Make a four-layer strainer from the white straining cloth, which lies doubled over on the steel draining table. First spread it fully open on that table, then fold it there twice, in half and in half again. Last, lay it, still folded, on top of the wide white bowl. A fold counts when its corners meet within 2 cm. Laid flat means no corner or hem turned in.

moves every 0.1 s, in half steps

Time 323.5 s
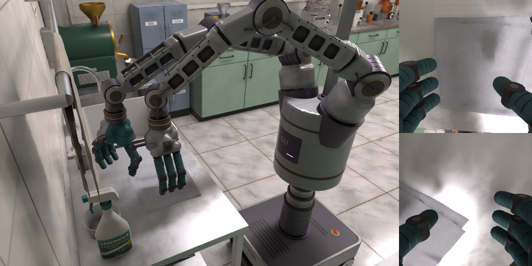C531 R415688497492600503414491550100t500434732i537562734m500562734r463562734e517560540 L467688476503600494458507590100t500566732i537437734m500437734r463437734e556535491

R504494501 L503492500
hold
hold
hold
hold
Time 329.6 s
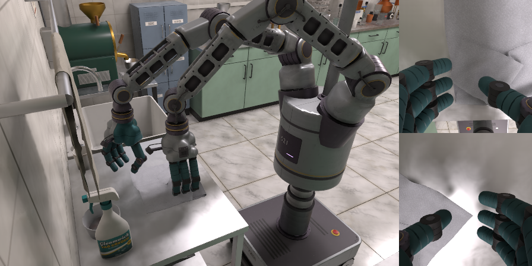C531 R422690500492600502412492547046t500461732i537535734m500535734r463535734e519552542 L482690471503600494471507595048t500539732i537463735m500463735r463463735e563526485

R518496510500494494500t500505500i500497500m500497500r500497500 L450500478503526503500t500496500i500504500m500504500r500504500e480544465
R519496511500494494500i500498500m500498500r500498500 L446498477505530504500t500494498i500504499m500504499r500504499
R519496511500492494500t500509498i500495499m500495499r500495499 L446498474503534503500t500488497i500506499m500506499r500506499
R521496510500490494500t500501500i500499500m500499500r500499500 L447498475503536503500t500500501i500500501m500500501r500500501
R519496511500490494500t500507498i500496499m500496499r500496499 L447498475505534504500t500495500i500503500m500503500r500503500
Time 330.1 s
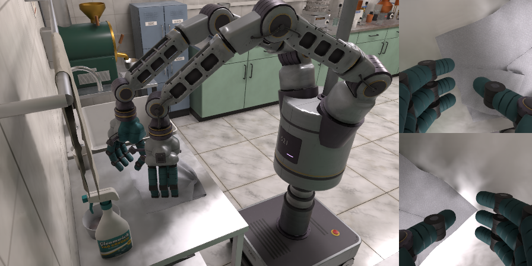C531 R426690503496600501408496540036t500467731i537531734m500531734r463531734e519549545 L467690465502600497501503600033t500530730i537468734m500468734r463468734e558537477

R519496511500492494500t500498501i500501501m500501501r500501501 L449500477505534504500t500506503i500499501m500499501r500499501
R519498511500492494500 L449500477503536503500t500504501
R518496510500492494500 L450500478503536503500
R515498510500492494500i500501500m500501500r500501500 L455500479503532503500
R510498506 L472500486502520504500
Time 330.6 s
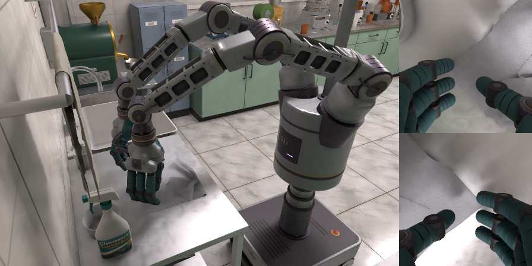C531 R430690505499600500405500532038t500466732i537532735m500532735r463532735e518546548 L454691459502600500531500595037t500534732i537468735m500468735r463468735e553551471

hold
R504494501
hold
hold
hold
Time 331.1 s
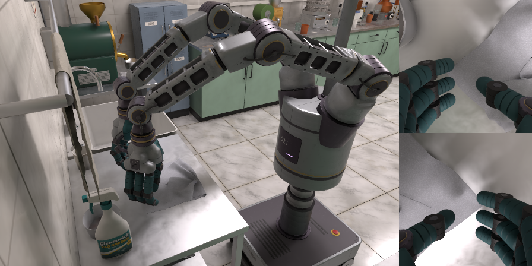C531 R430690505500600500405500533038t500466732i537532735m500532735r463532735e518547549 L453691459500600500532500595038t500534732i537468735m500468735r463468735e553552470

hold
L504498501
hold
hold
hold
R503510503 L506510500
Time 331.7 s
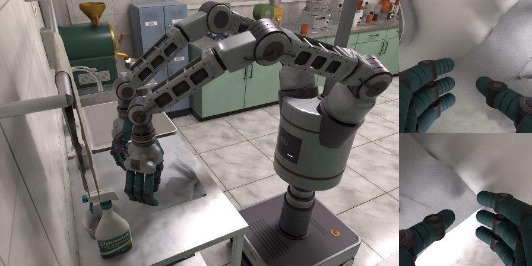C531 R430690505500600500405500533038t500466732i537532735m500532735r463532735e518547549 L453691459500600500532500595038t500534732i537468735m500468735r463468735e553552470

R506524502 L507524498
R506530502 L507530498
R504524501 L504526498
R504518501 L506518500
R504518501 L504516501
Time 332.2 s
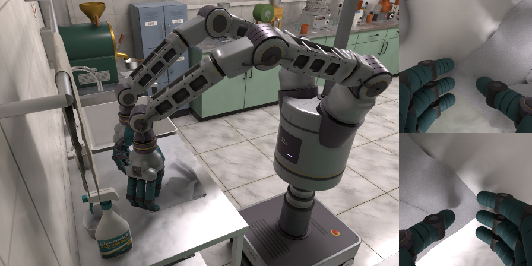C531 R431697506500600500405500533038t500466732i537532735m500532735r463532735e517550548 L454698458500600500532500595038t500534732i537468735m500468735r463468735e552555470

R503516500 L504514501
R503514500 L502514501
R503510500 L503512500
R502506501 L503508500
hold
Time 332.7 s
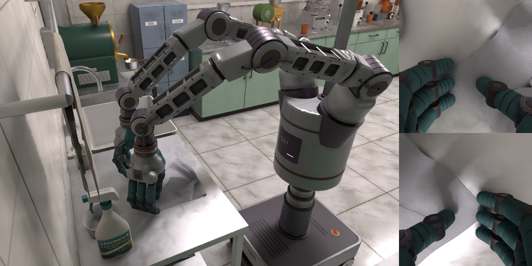C531 R431701506500600500405500533038t500466732i537532735m500532734r463532735e516553547 L454702459500600500532500595037t500534731i537468735m500468735r463468735e551557470

Lt500501501
hold
R504506501
Rt500502500i500497500m500498500r500497500 Lt500499501i500503500m500503500r500503500
Rt500505500i500495500m500496500r500495500 Lt500496500i500505500m500505500r500505500
Ri500495500r500495500 Li500505500r500505500
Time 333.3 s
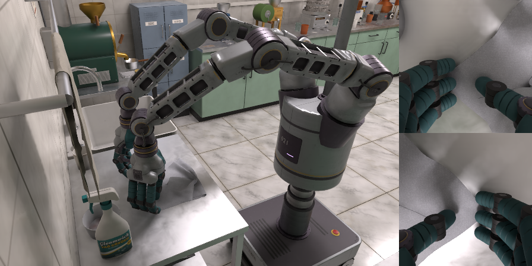C531 R431701506500600500405500533033t500468732i537529735m500529734r463529735e516553547 L454702459500600501532500595032t500532732i537471735m500472734r463471735e551558469

Rt500504500i500495500m500496500r500495500 Lt500495500i500505500m500505500r500505500
Rt500504501i500495500m500496501r500495500 Li500505500m500504500r500505500
Rt500504501i500495500r500495500 Lt500496500i500505500m500504500r500505500
Rt500504501i500495500m500496501r500495500 Lt500496501i500505500m500504501r500505500
R503506503t500505500i500495500m500495500r500495500 Li500505500m500504501r500505500
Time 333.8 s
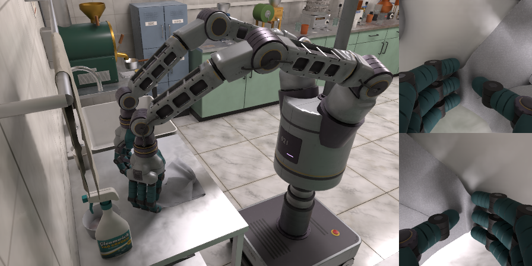C531 R431701506500600500405500533021t500474732i537522735m500523735r463522735e516553548 L454702459500600500532500595019t500526731i537478735m500478734r463478735e551558469

Rt500505500i500495500m500495500r500495500 Lt500497501i500505500m500504500r500505500
Rt500505500i500495500m500495500r500495500 Lt500496500i500505500m500505500r500505500
Rt500505500i500495500m500495500r500494500 Lt500495500i500505500m500505500r500505500
Rt500499500i500495500m500495500r500494500 Lt500501500i500505500m500505500r500505500
Ri500495500m500496500r500494500 Li500505500m500505500r500505500
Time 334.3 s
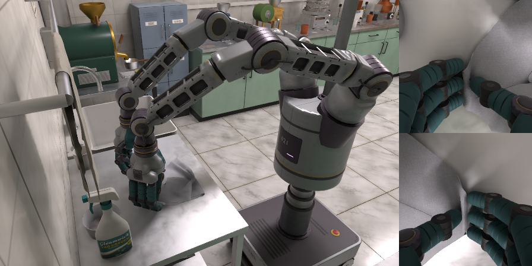C531 R431701505501600500405501533009t500478732i537514735m500515734r463514735e516553548 L454702459500600501532500595009t500523731i537486735m500485734r463486735e551558469

Ri500495500m500496500r500494500 Lt500502500i500506500m500505500r500505500
Ri500495500m500496501r500494500 Li500506500m500505500r500505500
Ri500495500m500496501r500494500 Li500506500m500505500r500505500
Ri500495500m500496501 Lt500501501i500505500m500504500r500505500
Ri500495500m500495500 Lm500504501r500505500
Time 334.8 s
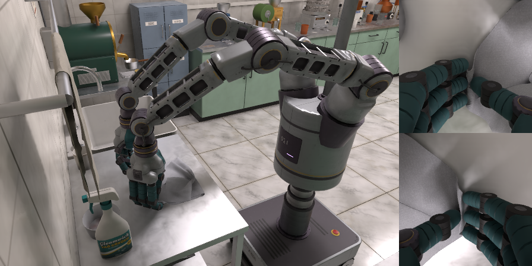C531 R431701505500600500405500533003t500477731i537507735m500508734r463506735e516553548 L454702459500600500532500595003t500524731i537494735m500492734r463493735e551558469

Rt500501500i500499499m500499500r500498499 Lt500498500i500502499m500501500r500501499
Rt500505498i500498498m500499499r500497498 Lt500494499i500503499m500502499r500502499
Rt500509497i500497498m500498498r500495498 Lt500490497i500505498m500503498r500504498
Rt500509497
Rm500497499r500497499
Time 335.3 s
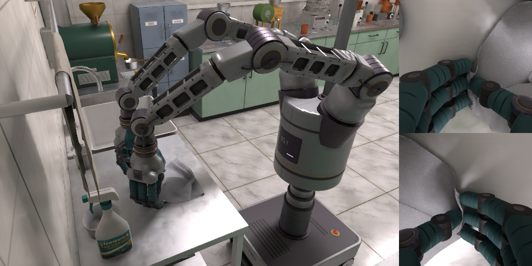C531 R431701505500600500405501533000t500479730i537503733m500507734r463501733e516553547 L454702459500600501532500595000t500521731i537499733m500493734r463498733e551558469

R505504504 L506504500t500492497
R506504502 L506504502m500505498
R509504502 L507504504
R509504502 L507504504
R510504501 L506504505
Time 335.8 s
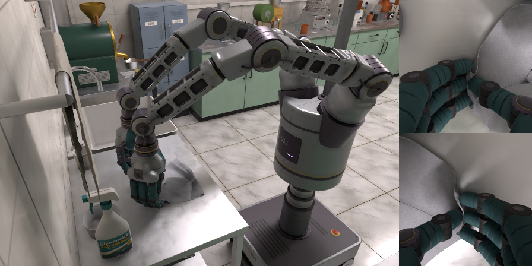C531 R432701505500600500405500533000t500480730i537503733m500508734r463500733e516552547 L454702460499600500532500595000t500520731i537499733m500492734r463498733e551557470

R510504501 L508504507
R511504499 L506504508
R511504499 L506504508
R511504499 L506504508
R511504499 L506504508
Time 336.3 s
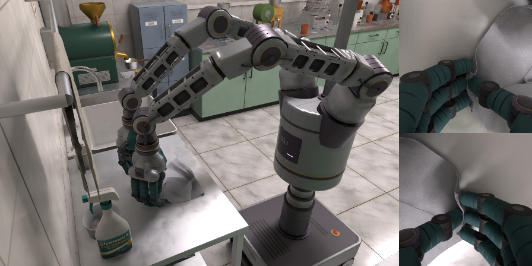C531 R434701505500600500405500533000t500481730i537503733m500508734r463500733e517551547 L455702461499600500532501595000t500520730i537499733m500492734r463498733e551556471

R511504499 L506504508
R510504498 L506504508
R510504498 L508504507
R511504499 L508504507
hold
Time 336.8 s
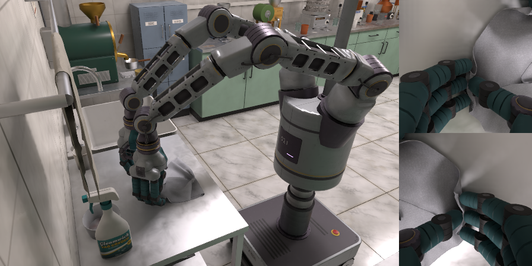C531 R435701504500600500405500533000t500480730i537503733m500508734r463500733e518550546 L456702463499600500532501595000t500520730i537499733m500492734r463498733e552555471

hold
R504504501
hold
R504500501 L504500501
R504494501 L504494501
R504486501 L504486501
R504476501 L504476501
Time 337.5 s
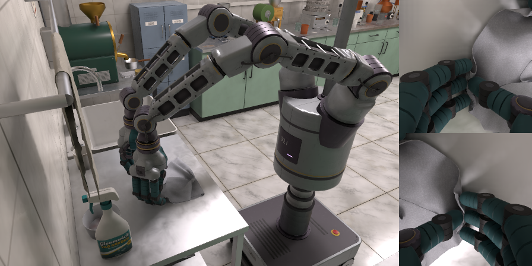C531 R435700504500600500405500533000t500481730i537503733m500509734r463500733e518549546 L456701463500600500532500595000t500520730i537499733m500491734r463498733e552554472

R504466501 L503466503
R503460500t500506498 L502460501
R502454501 L503454500
R503456500i500499500 L503454500
R503468500m500494498 L503468500
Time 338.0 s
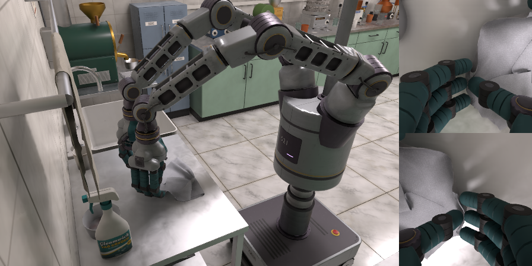C531 R436690504500600500405500533000t500481730i537502733m500509735r463500733e520543548 L456690463499600500532501595000t500519730i537499733m500491734r463498733e554548472

R503486500
hold
hold
hold
hold
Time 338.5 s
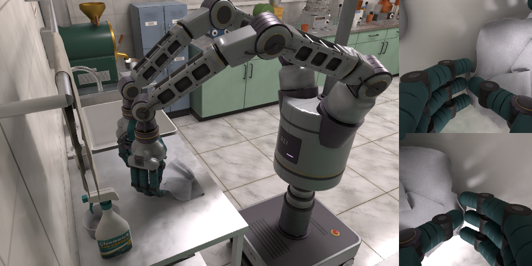C531 R435690504500600500405500533000t500482730i537502733m500509735r463500733e521542548 L456690463500600500532500595000t500519730i537499733m500491735r463498733e554547472

R503494500 L503494500
R503494500 L503494500
hold
hold
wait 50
R513458509 L514458499
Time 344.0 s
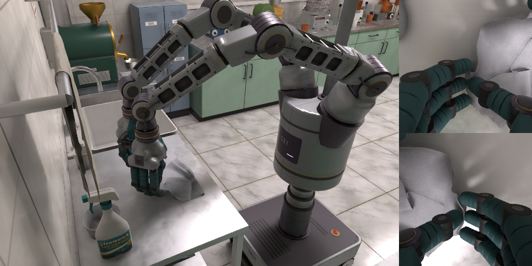C531 R436689504500600500405500533000t500482730i537502733m500509735r463500733e521542548 L456690463500600500532500595000t500519730i537499733m500491735r463498733e555547472

R524422515500498500500 L525420498
R530396518499498502500 L533394499502498501500e534440485
R530400518498498499500 L534398503503498500500
R521404516498498499500 L530404505504498498500
R515408516498496496500 L528406508504496498500
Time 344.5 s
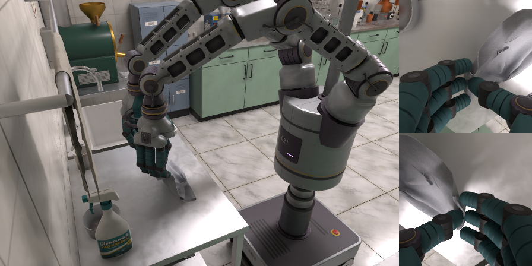C531 R442665509499600498405499531000t500482730i537502733m500509735r463500733e529524555 L463665463498600501531500595000t500519730i537499733m500491735r463498733e565529470

R511406515498496496500 L528404511504496498500
R507402514497494497500 L531402513504494498500
R504398511498492499500 L532398515504492498500
R499394510498490499500 L532396518504490498500
R496392507498488499500 L533392523505488497500
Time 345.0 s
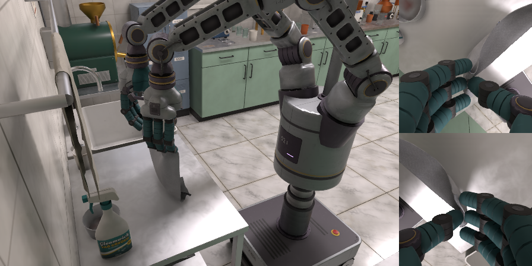C531 R442639512499600495403500524000t500482730i537502733m500509735r463500733e536512564 L471639467496600504524497597000t500519730i537499733m500491735r463498733e578513471

R495390509496484499500 L532392528505484497500
R494392510496482499500 L529392533508482497500
R494392513496480499500 L530392536508480497500
R492394512494476500500 L528394538510476498500
R491398513493474499500 L529396543510474498500
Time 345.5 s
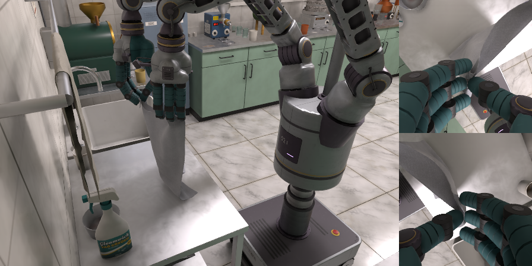C531 R440612515499600490400500505000t500482730i537502733m500509735r463500733e540505573 L478612476495599509505491599000t500519730i537499733m500491735r463498733e591500474

R491404516493472499500 L526406546510472498500
R490418518493470499500 L521418550510472498500e523484507
R487438518493470502500 L518438550511472496500
R486458519492472503500 L512456550511472496500
R485472524493470505500 L503470561512470495500
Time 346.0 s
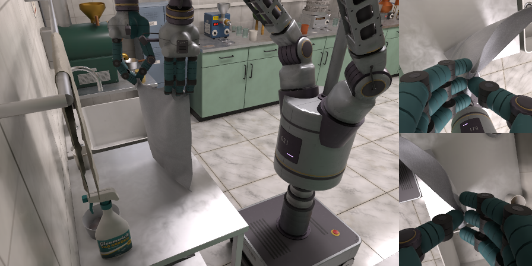C531 R437595519500599484402497478000t500482730i537502733m500509735r463500733e539505580 L482595489492598516479483596000t500519730i537499733m500491735r463498733e600493477

R478478531493468508500 L495476575514468493500
R474480536492466509500 L486480589514468493500
R472482542492464509500 L481484598514468493500
R470482543492464509500 L478486605515466495500
R469484542494466510500 L474486607515466495500
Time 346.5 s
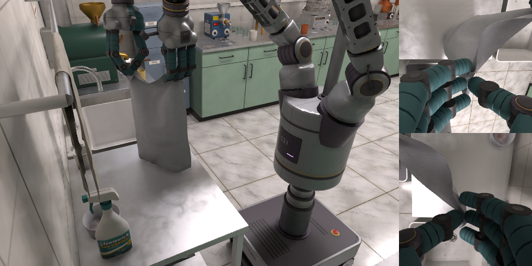C531 R429591529499597478415487448000t500482730i537502733m500509735r463500733e536506588 L477591515492597525449474582000t500519730i537499733m500491735r463498733e597493485

R469486542494466510500 L472486605514468496500
R469488542494466510500 L473488604514470496500
R469490542495468509500 L472488605514470496500
R470490540495470509500 L472488605514468496500
R469488539494470510500 L471488604513468498500
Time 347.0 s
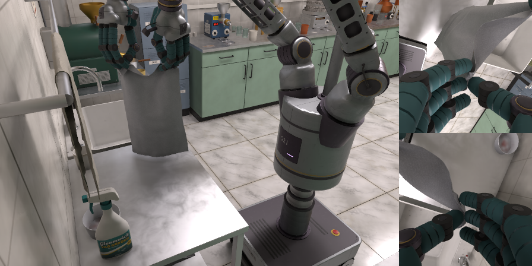C531 R420589540498596472436477426000t500482730i537502733m500510735r463500733e530511595 L469589543489594532426471560000t500519730i537499733m500491735r463498733e590496497

R470490540494468510500 L469490603513470498500
R470490538495468509500 L469490603514470496500
R470492538495470509500 L470492599514470499500
R474494530495474506500 L475492584511472499500
R482494527495480506500 L482492566511476499500
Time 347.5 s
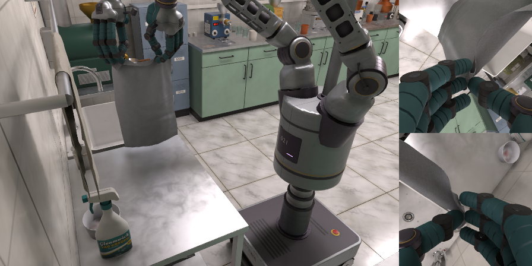C531 R411587550500594466461469413000t500482730i537502733m500510735r463500733e522521599 L461588569484591537411470535000t500519730i537499733m500491735r463498733e585499510

R490496515498486506500 L489492543510482501500
R499498504500492503500 L497496519509488502500
R509506484500496500500 L508504494507496504500
R515516471501500498500 L516516472509500505500
R524526457 L524528454509500505500
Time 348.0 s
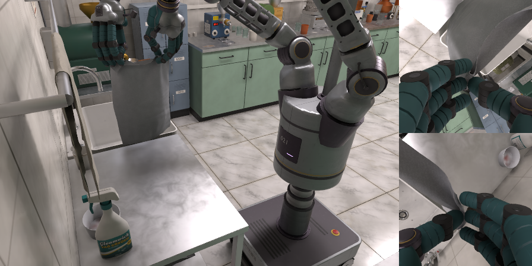C531 R411590548501594465466468412000t500482730i537502733m500510735r463500733e520524599 L460590571480588542409467526000t500519730i537499733m500491735r463498733e587498510

R530534447501500498500 L530536441507500504500
R533540441 L535542435
R532544438501500498500 L535544435504500501500
R534544437e507492474 L534546437
R532542438502500501500 L534544434
